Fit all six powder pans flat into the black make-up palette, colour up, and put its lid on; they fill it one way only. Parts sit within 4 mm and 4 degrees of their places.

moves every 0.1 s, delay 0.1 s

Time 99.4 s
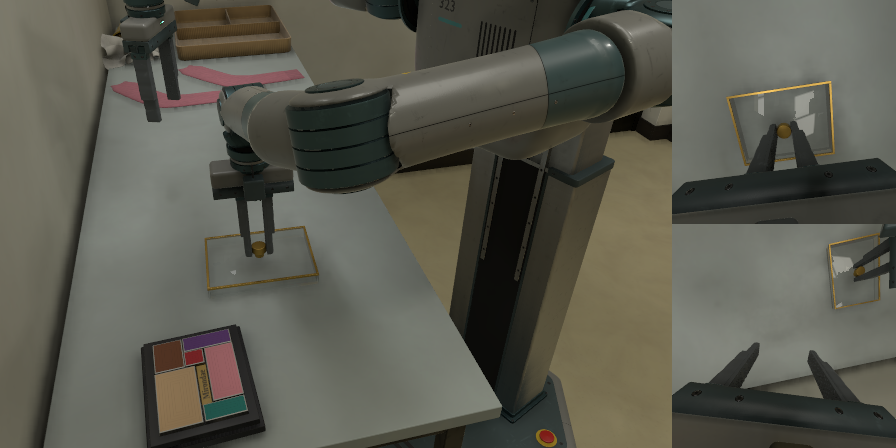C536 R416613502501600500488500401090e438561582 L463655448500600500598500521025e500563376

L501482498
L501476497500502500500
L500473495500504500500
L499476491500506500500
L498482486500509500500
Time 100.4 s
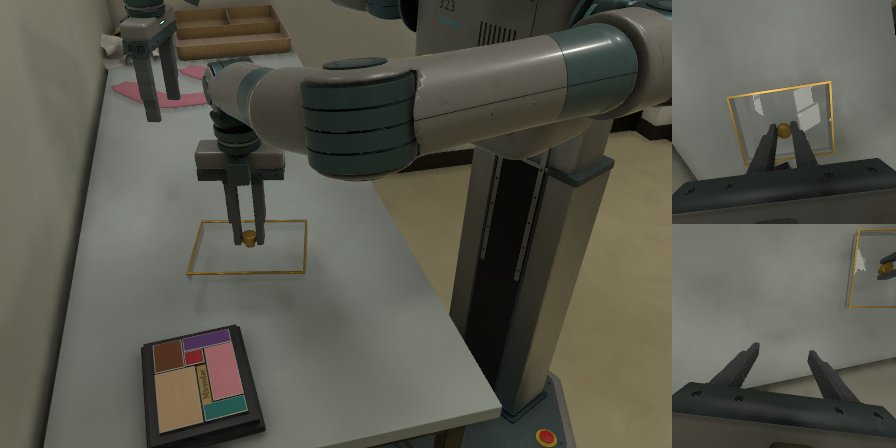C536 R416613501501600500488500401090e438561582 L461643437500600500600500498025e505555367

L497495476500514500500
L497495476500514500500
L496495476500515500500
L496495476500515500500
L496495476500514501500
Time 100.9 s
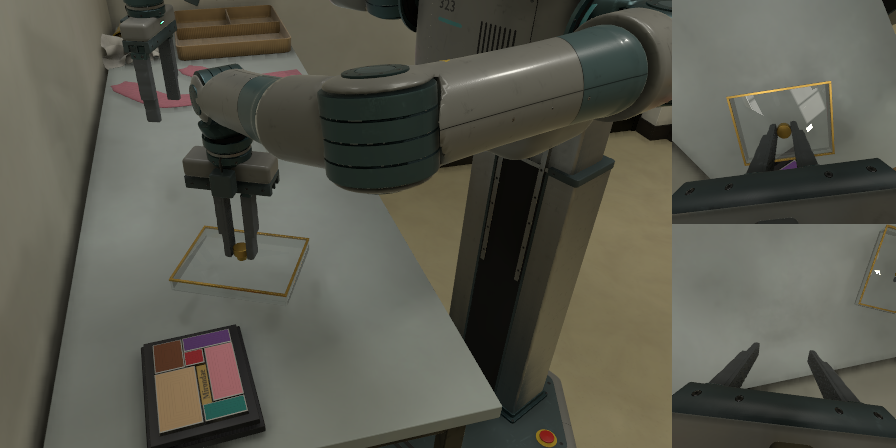C536 R416613502501600500488500401090e438561582 L459642427501600500597499475025e509554361

L496494475500514501500
L496494475500514500500
L496494475500514500500
L496495475500514500500
L496497476499514500500
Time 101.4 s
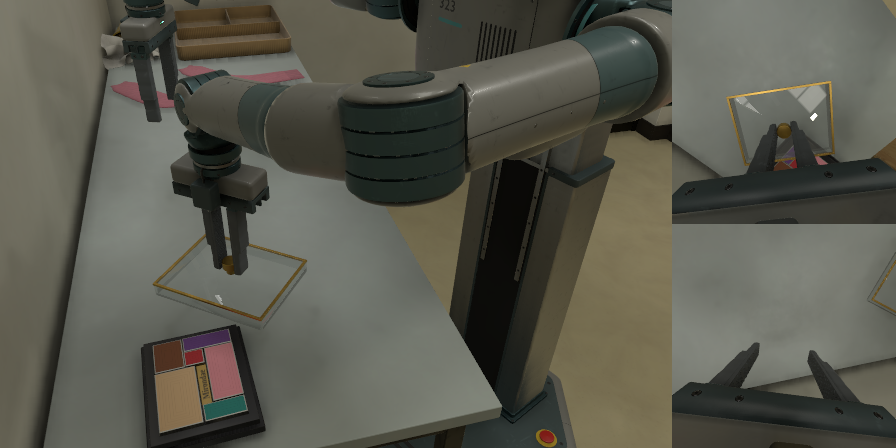C536 R416613502501600500488500401090e438561582 L457640416500600500589500455025e513553355

L497498476499514500500
L497499477500514500500
L496499477500514500500
L496499477500514500500
L497499478500514500500
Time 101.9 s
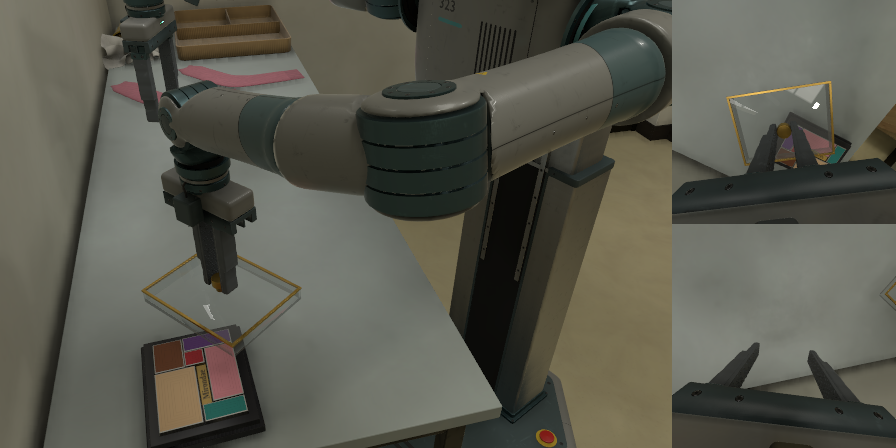C536 R416613502501600500488500401090e438561582 L455640406501600500578500437025e517554351

L498499478500515500500
L498499477500515501500
L498500476500514501500
L498501476500514500500
L498501476500514500500
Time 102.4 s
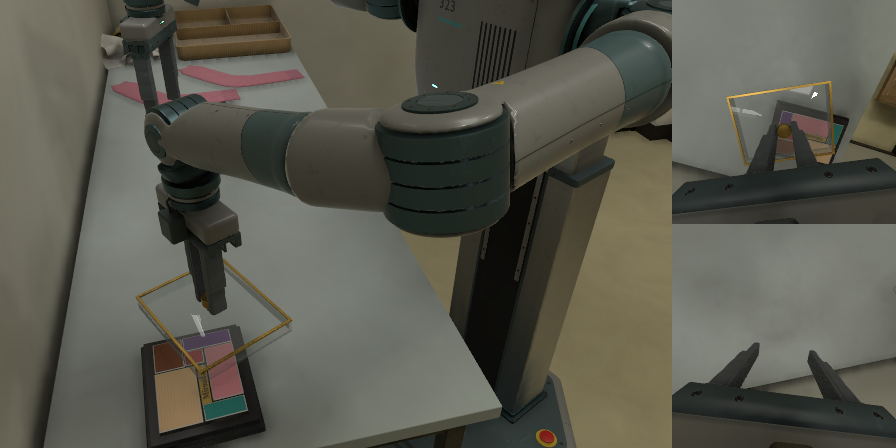C536 R416613502501600500488500401090e438561582 L453641396500600500562500422025e521555347

L498500476499514500500
L498499476499514500500
L498498476499514500500
L497499476500514500500
L497500478500514500500
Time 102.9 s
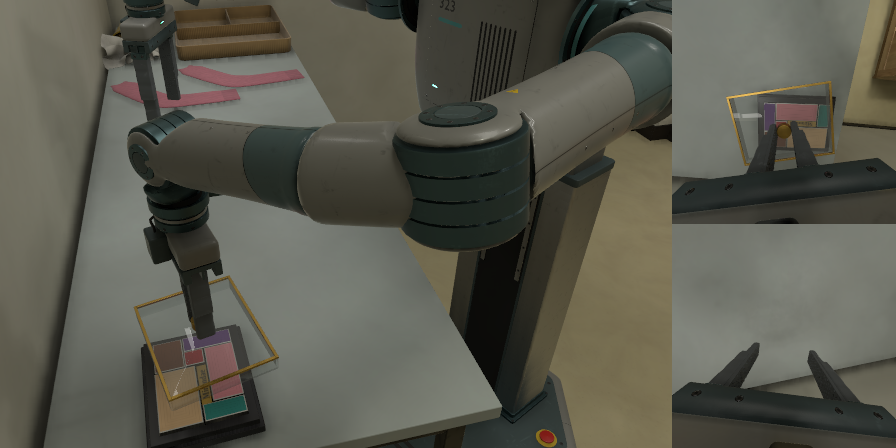C536 R416613502501600500488500401090e438561582 L452641385501600500544499410025e524555344

L497505481500512500500
L498509485500510501500
L499512489500506501500
L500513494
L501510497500501500500
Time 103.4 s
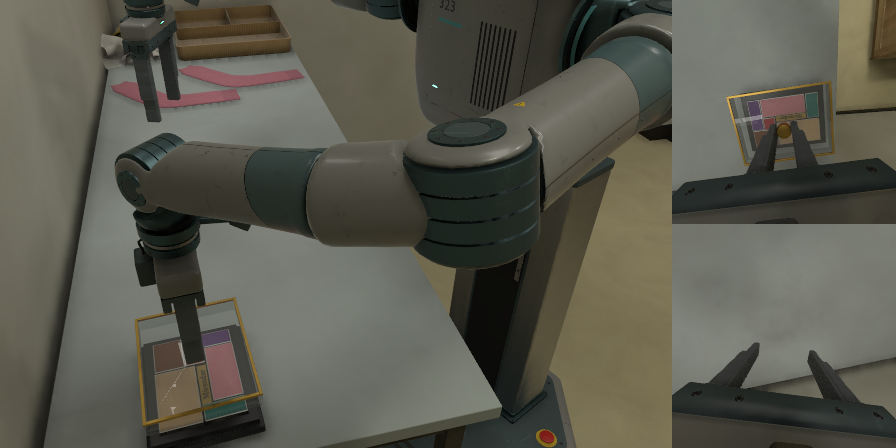C536 R416613502501600500488500401090e438561582 L450645379500600500531500405025e525559343

L502507499
hold
hold
hold
L501499500
L501501500500501501500
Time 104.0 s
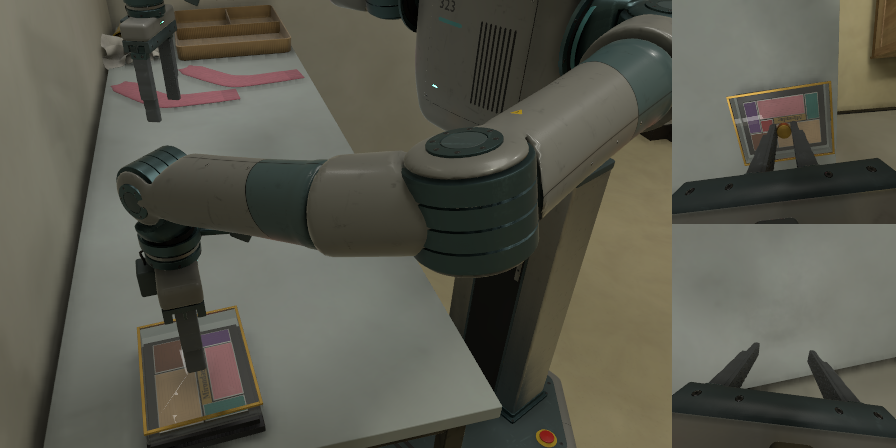C536 R416613502501600500488500401090e438561582 L450647379500600500531500405025e525560343

L500503500
L501504500
L501503499
L501502500
hold
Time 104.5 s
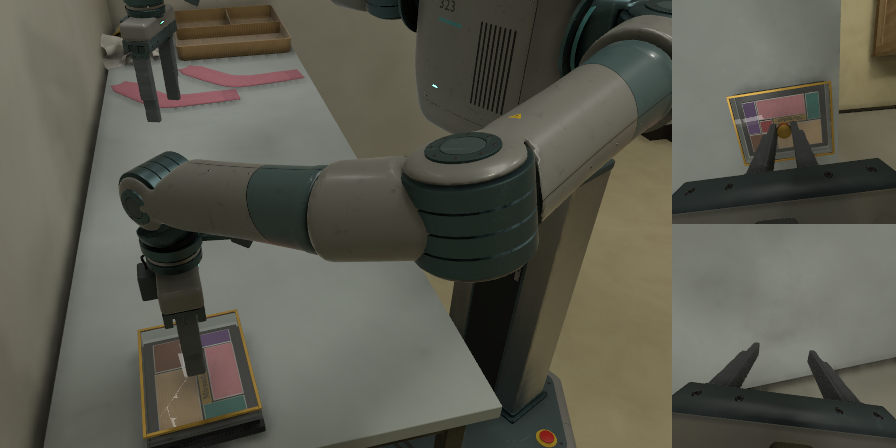C536 R416613502501600500488500401090e438561582 L450649379500600500530500405025e525561343

L501499500
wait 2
L502499500
L502501500
L502503500
L502503500
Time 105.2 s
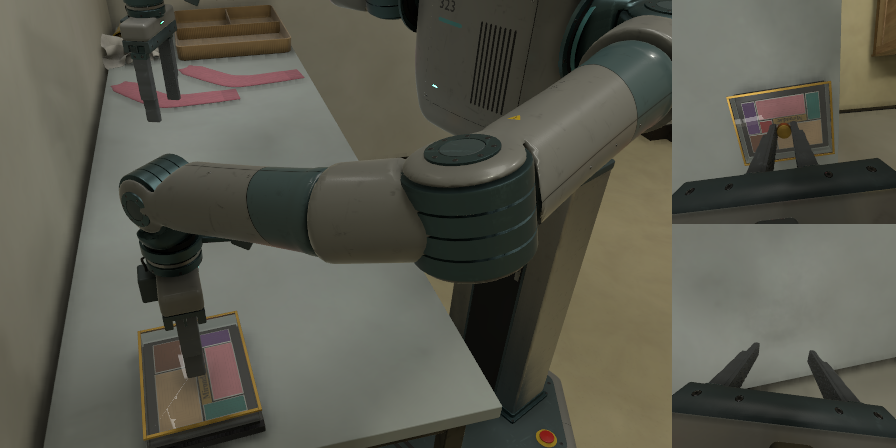C536 R416613502501600500488500401090e438561582 L450650379500600500530500405025e525562343

L502503501
L502503501
L502503501
L502502500
L502501500
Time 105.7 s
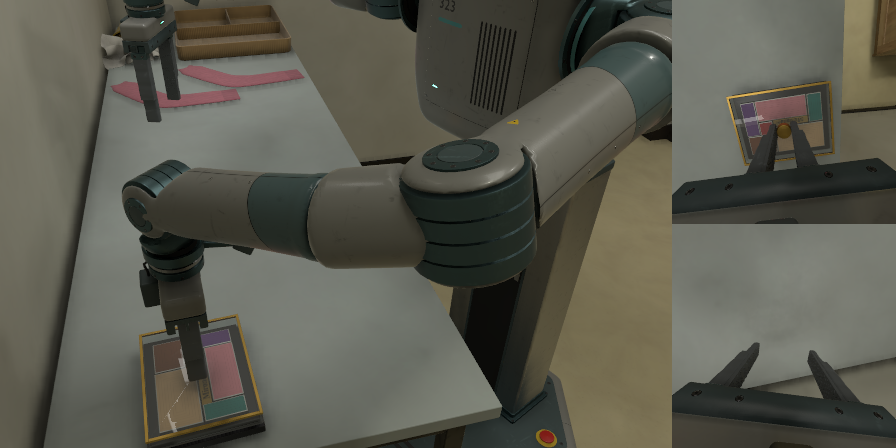C536 R416613502501600500488500401090e438561582 L450652379499600500530500405025e525563343

L501501499
L501502499
hold
L501498500
hold
hold
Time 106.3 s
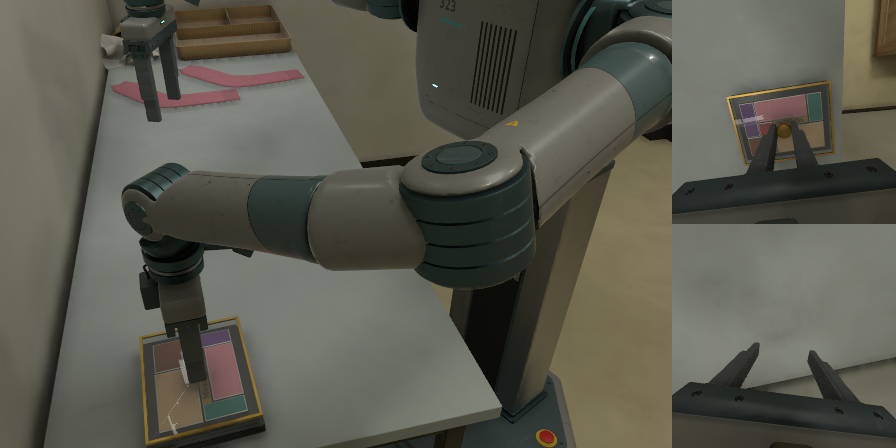C536 R416613502501600500488500401090e438561582 L450653379500600500530500405025e525563343

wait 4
L502500499
L502503499
L502505500
L502506500
hold
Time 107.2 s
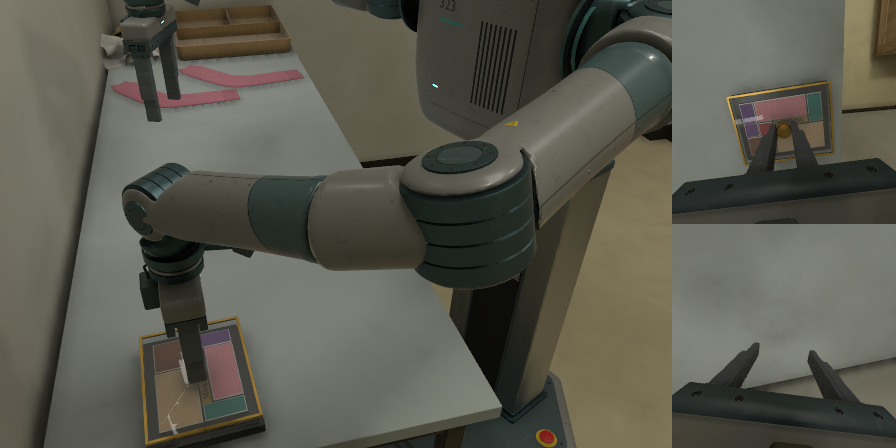C536 R417613502501600500488500401090e438561582 L450653379499600500530500405025e525563343

L502505500
hold
hold
L502504500
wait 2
L501499500500500500515
L501499500500500500513
hold
